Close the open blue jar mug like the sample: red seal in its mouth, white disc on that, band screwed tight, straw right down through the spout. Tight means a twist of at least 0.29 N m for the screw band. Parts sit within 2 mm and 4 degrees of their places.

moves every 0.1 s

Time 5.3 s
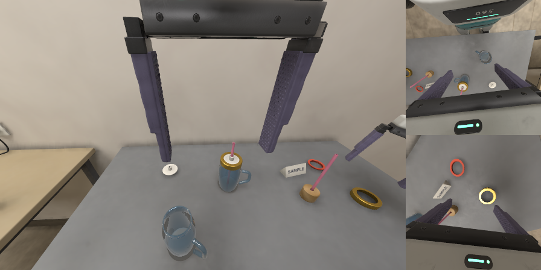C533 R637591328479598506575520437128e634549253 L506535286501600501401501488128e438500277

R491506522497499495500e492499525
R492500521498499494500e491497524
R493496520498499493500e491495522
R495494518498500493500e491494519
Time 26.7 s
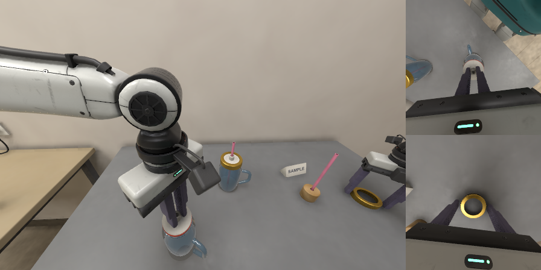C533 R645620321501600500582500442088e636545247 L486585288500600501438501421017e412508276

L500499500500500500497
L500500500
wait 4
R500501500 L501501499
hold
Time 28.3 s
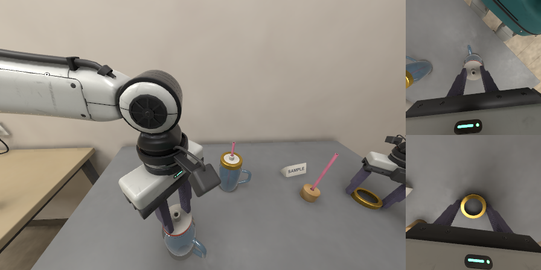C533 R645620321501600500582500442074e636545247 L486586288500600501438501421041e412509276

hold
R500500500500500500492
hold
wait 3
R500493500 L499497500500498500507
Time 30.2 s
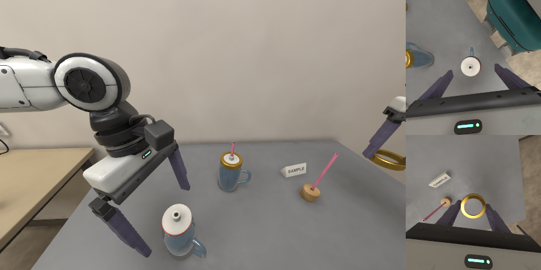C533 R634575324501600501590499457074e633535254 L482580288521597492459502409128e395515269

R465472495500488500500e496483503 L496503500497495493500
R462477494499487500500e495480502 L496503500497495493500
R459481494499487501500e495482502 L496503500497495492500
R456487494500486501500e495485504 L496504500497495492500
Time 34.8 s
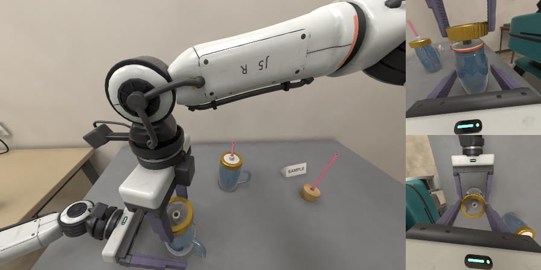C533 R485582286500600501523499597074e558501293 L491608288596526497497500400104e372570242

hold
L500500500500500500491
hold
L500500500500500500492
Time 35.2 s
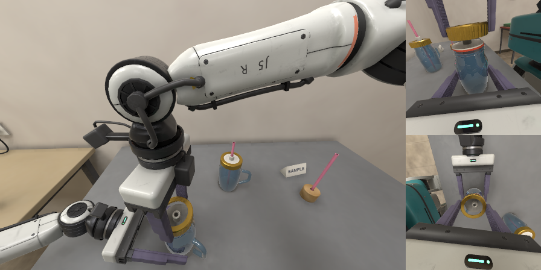C533 R485582286500600501523499597074e558501293 L491608288596526497497500400087e372570242

hold
L500500500500500500492
hold
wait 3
R500501501
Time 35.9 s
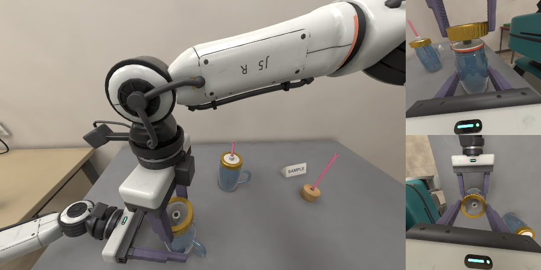C533 R485582286500600501523499597074e558501293 L491608289596526497497500400080e372570242

R500503502
R500504502499500501500
R500504501
R500504501
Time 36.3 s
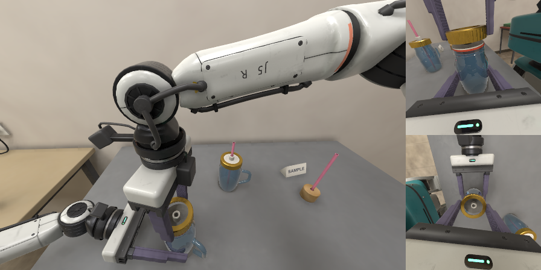C533 R485583287499600500523500597074e559503294 L491608289596526497497500400080e372570242

R500505501
R500506500
R501506500
R501505500
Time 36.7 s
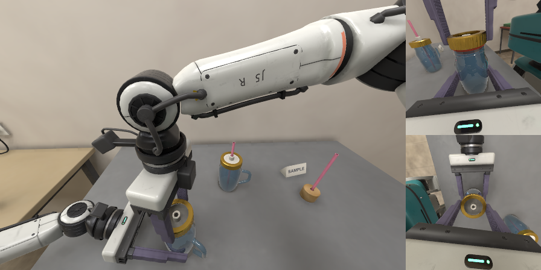C533 R485586287499600500523500597074e558504294 L491608289596526497497500400080e372570242

R500505500
R500505500
R500505500
R500504500
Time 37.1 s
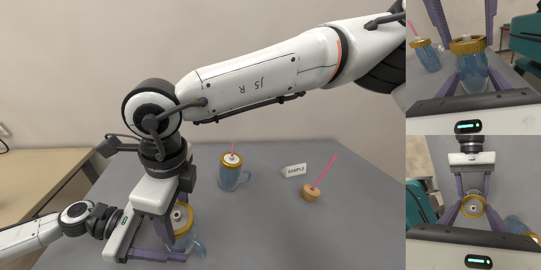C533 R485588287498600500523500597074e559505295 L491608289596526497497500400080e372570242

R500503500
R500500500
hold
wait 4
R500500500500503500500
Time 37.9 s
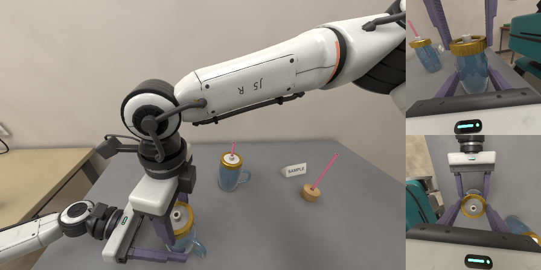C533 R485588287499600501523500597074e558505295 L491608289597526497497500400080e372570242

R501501500500508500500
R500502501500515500500
R500502501500522499500
R500503501500529499500
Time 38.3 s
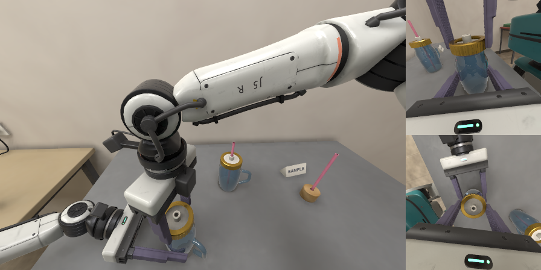C533 R484588287499600501539500592074e558503294 L491608289596526497497500400080e372570242

R501502501500534500500
R501502501500536500500
R500502501500536500500
R500502501500536500500 L500500500
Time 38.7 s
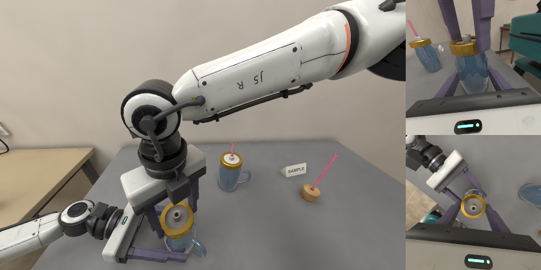C533 R484589288499600501579500561074e557499291 L491608289596526497497500400080e372570243

R500502501500537500500
R501502501500537500500
R501502501500537500500
R501502501500537500500
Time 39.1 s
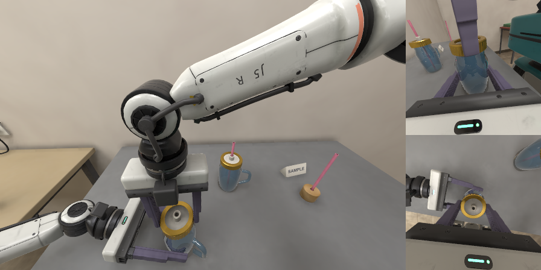C533 R484589288500600501600500503074e556495288 L491608289596526497497500400080e372570243

R500502501500536499500
R500502501500536499500
R501502501500537500500
R501502501500537500500
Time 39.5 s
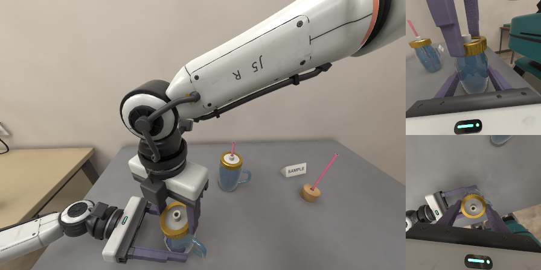C533 R484589289500600500586500449074e554491284 L491608289596526497497500400080e372570243

R501502501500537499500
R501502500500537499500
R501502500500536500500
R501502500500536500500
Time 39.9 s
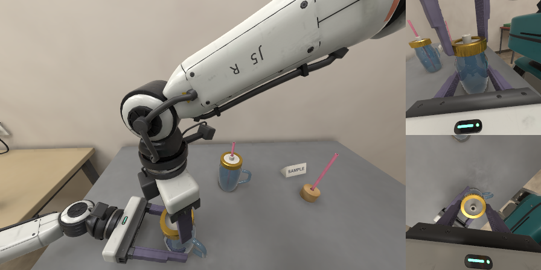C533 R485589289500600500546500411074e552487279 L491608289596526497497500400080e372570243

R501502500500537499500
R501502500500537499500
R501502500500537499500
R501502500500536500500
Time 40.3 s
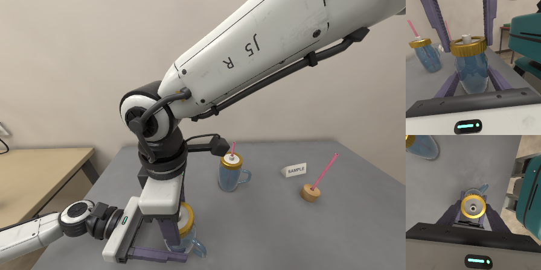C533 R485589289501600499492499400074e548483273 L491608289596526497497500400080e372570242

R501502500500536500500
R501503500500537499500
R501502500500537499500
R501502500500533500500
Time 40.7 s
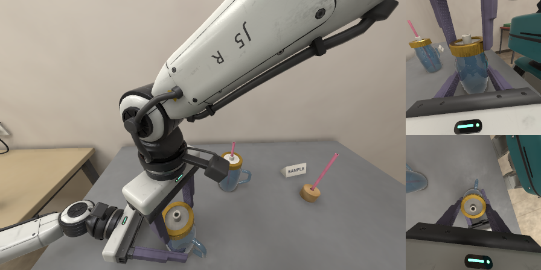C533 R486589289500600499446499416074e544480266 L491608289596526497497500400080e372570242

R501502500500528500500
R501502500500522499500
R501502500500515499500
R501502500500509500500
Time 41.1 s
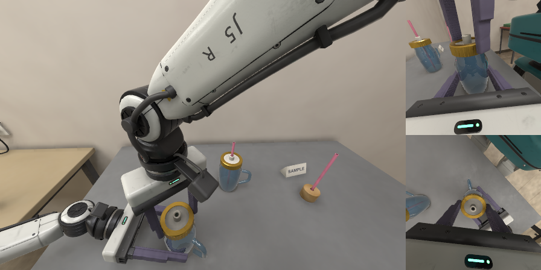C533 R486589289500600499417499444074e541478262 L491608289596526497497500400080e372570242

R501502500500504500500
hold
hold
R500500500
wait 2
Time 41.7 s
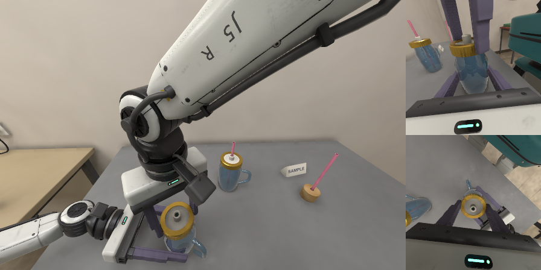C533 R486589288500600499415499447074e541478261 L491608289596526497497500400080e372570242

hold
R500500500500500500517
hold
hold
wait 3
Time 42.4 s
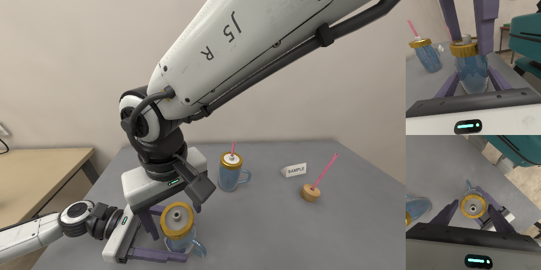C533 R486589288500600499415499447091e541478261 L491608288596526497497500400080e372570242

R500500500500496500500
R501502500500488500500e510506517
R501502500500477500500e519511530
R501501501500465500500
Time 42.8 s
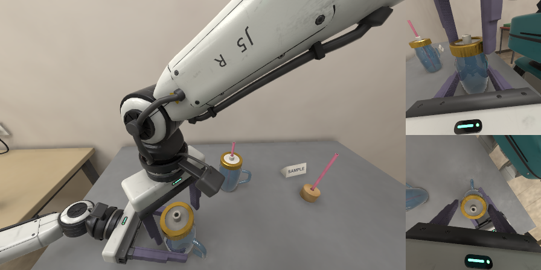C533 R486590289500600499432499427091e545481268 L491608288596526497497500400080e372570242

R500500500500456500500
R499500499500451500500
R500501500500448500500
R500501500500447500500
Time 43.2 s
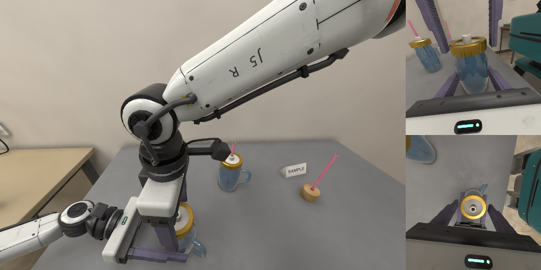C533 R485590289501600500492500400091e551487279 L491608289596526497497500400080e372570242

R500500500500447500500e509516519
R500500500500448500500
R500500500500448500500
R500500500500447500500e506518516
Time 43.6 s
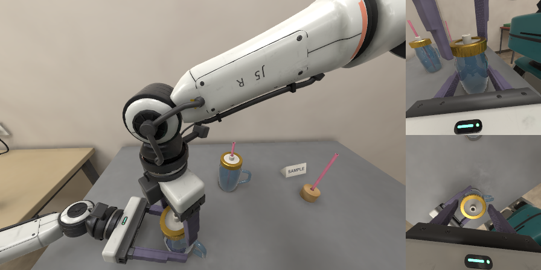C533 R485590289500600501574500433091e556495288 L491608288596526497497500400080e372570242

R500500500500447499500
R500500500500447500500e504517514
R500501500500447500500
R500501499500447500500
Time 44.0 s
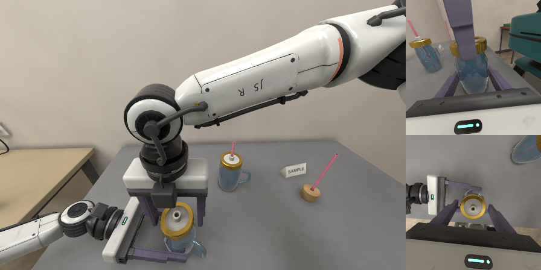C533 R484590288500600501600500508091e558503294 L491608289596526497497500400080e372570242

R500500499500447500500e502516510
R500500500500447500500
R500500500500448499500
R500500500500451500500e500513506
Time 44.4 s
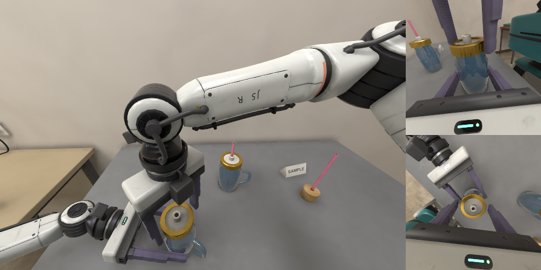C533 R485590287499600500563500578091e559511299 L491608288596526497497500400080e372570242

R500500500500457500500
R500500500501465500500
R500500500500474500500
R500500500500483500500
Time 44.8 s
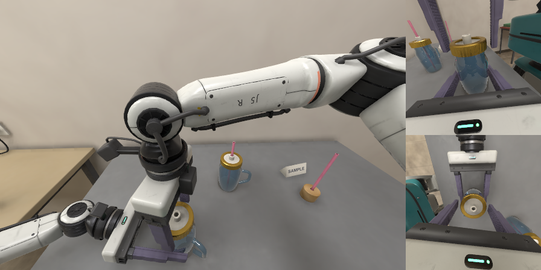C533 R485589287499600500519500598091e559515300 L491608289596526497497500400080e372570242

R500500500500490500500
hold
hold
R500500500500500500492
hold
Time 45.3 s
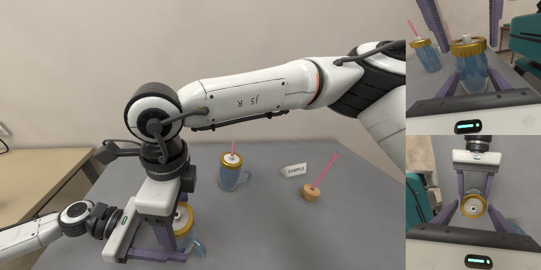C533 R485589287499600500513500599091e559515301 L491608289596526497497500400080e372570242

hold
R500500500500501500492
hold
R500500500500500500492
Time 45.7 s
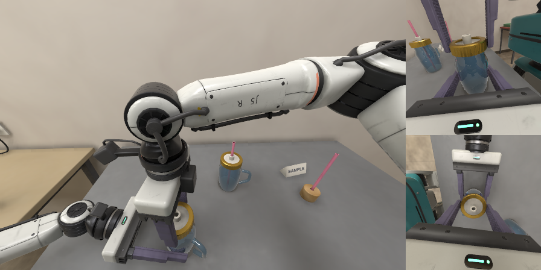C533 R485589287499600500514500599077e559515301 L491608289596526497497500400080e372570242

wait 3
R500500500500500500492
hold
hold
R500501500500503500500
R500501500500510500500
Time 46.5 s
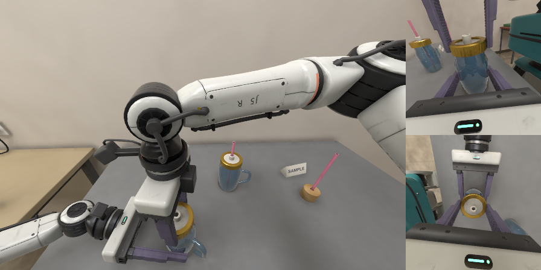C533 R485589287499600500515500599074e559515301 L491608289596526497497500400080e372570242

R500502500500519500500
R501502500500528500500
R501502500500534500500
R501501500500536500500
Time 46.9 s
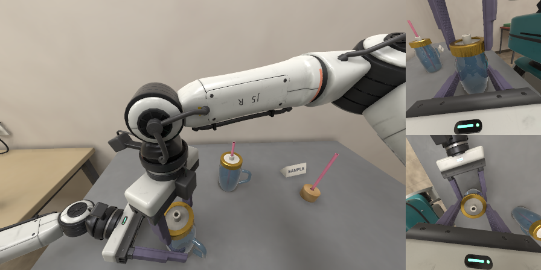C533 R485589287499600500546500589074e559513300 L491608289596526497497500400080e372570242

R500502500500536499500
R500502501500537499500
R501501501500537500500
R501501501500536500500
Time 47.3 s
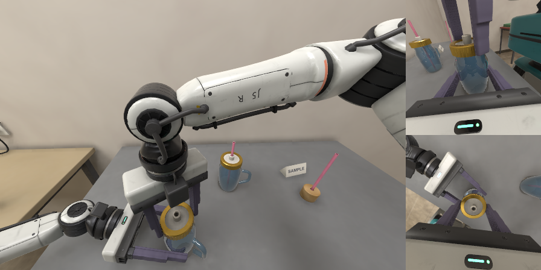C533 R484590288499600501590500545074e559510298 L491608289596526497497500400080e372570243

R501502501500536499500
R501502500500537499500
R501501500500537499500
R501501501500536499500
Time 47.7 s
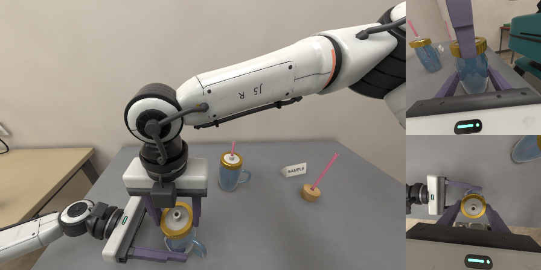C533 R484590288500600501600500490074e559506296 L491608289596526497497500400080e372570242

R501502501500536499500
R501502501500536499500
R501502500500536499500
R501501500500536499500
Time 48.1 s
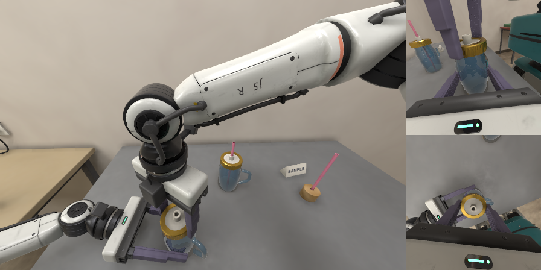C533 R484590289500600500579500439074e558502293 L491608289596526497497500400080e372570242

R501501500500536499500
R502502500500536499500
R502502500500535499500
R502502500500531499500
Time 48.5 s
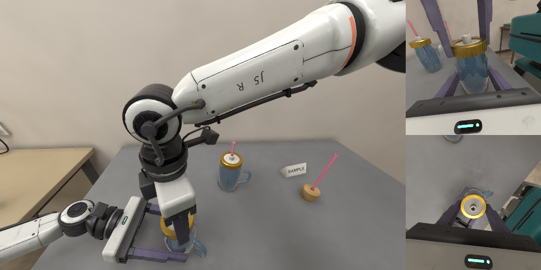C533 R485590289500600500536500407074e556497290 L491608289596526497497500400080e372570243

R501502500499527499500
R501501500499522499500
R501502500500518500500
R502502500500516500500
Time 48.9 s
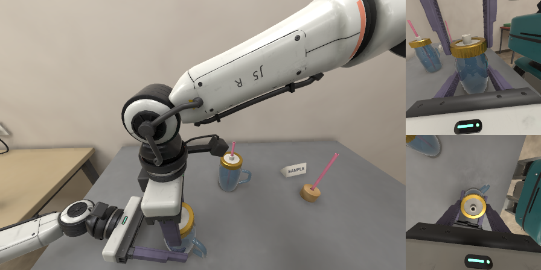C533 R485590289500600500501500400074e555494287 L491608289596526497497500400080e372570243

R501501500499513499500
R501502500499510499500
R501502500500509500500
R501501500500509500500
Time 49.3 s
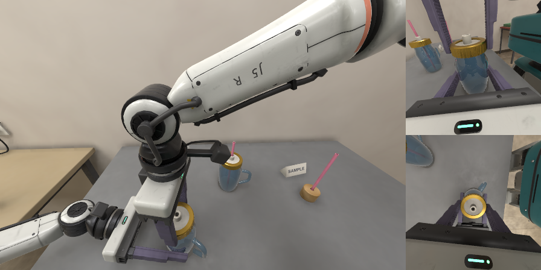C533 R485590289500600500483500401074e555493286 L491608289596527497497500400080e372570243

R501501500499509500500
R501502500499509500500
R501502500500509500500
R501502500500509499500
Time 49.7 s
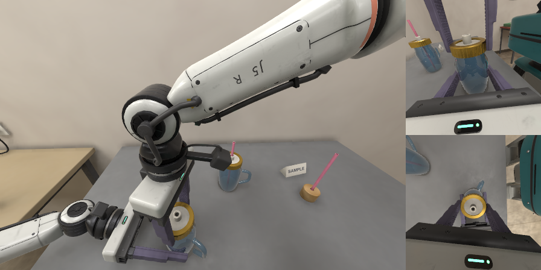C533 R485590289500600500471500404074e554492284 L491608289596527497497500400080e372570243

R501501500499508500500
R501501500499508500500
R501502499500509500500
R501502499500509499500
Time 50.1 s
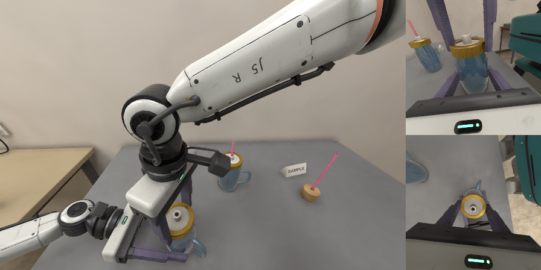C533 R485590289500600500456500410074e553490283 L491608289596527497497500400080e372570243

R501501500499509500500
R501501500499509500500
R501502499500508500500
R501502499500508500500
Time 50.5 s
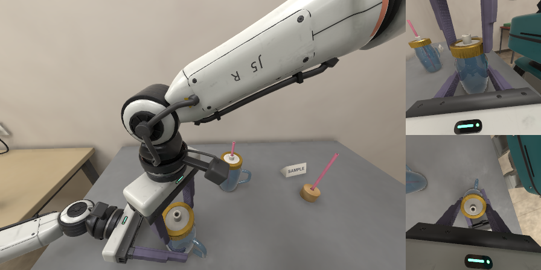C533 R486590289500600500444500417074e553489282 L491608289596527497497500400080e372570243

R501502500499509500500
R501501500499509500500
R501502499499509500500
R501502499500509500500
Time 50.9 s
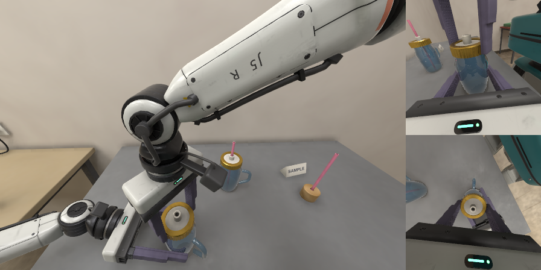C533 R486590289500600499433499426074e552488280 L491608289596527497497500400080e372570243

R501501499499508500500
R501502500499508500500
R501502499499509500500
R501502499500509500500
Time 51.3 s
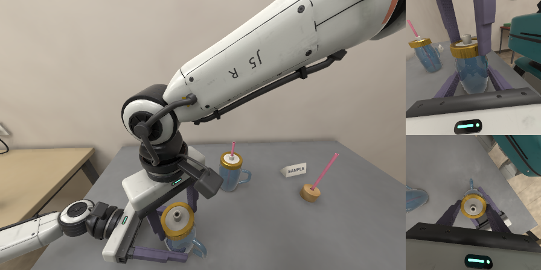C533 R486590289500600499423499436074e551487279 L491608289596527497497500400080e372570243

R501501499499508500500
R501502500499508500500
R501502500499509500500
R500502499500510500500
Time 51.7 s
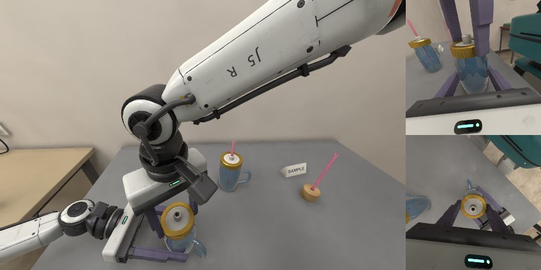C533 R486590289500600499416499446074e550486278 L491608289596527497497500400080e372570243

R500500500500500500500 L500500500500500500500
hold
hold
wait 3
R500500500500500500500
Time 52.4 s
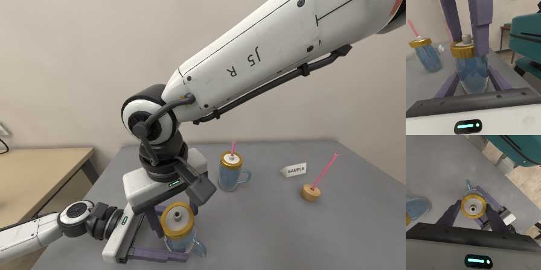C533 R486590289500600499415499447074e550486278 L491608289596527498498500400080e372570242

hold
R500500500500501500500
R500500500500502500500
R500500500500503500500
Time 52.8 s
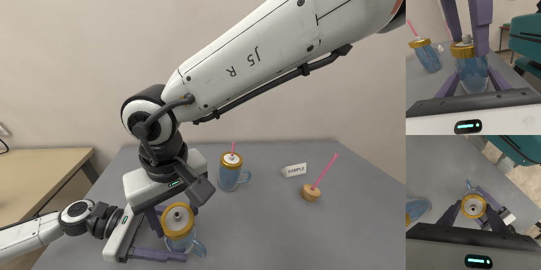C533 R486590289500600499415499448074e550486277 L491608289596527497497500400080e372570243

R500500500500503500500
R500500500500504500500
hold
R500500500500503500500
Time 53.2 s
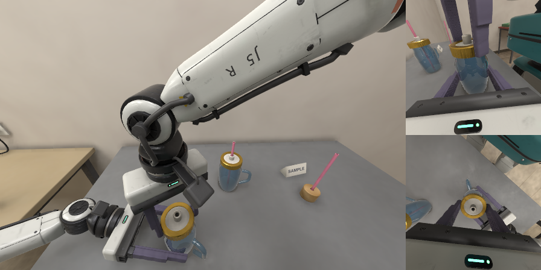C533 R486590289500600499413500450074e550486277 L491608288596527495495500400080e372570243

hold
hold
R500500501500502500517
hold
hold
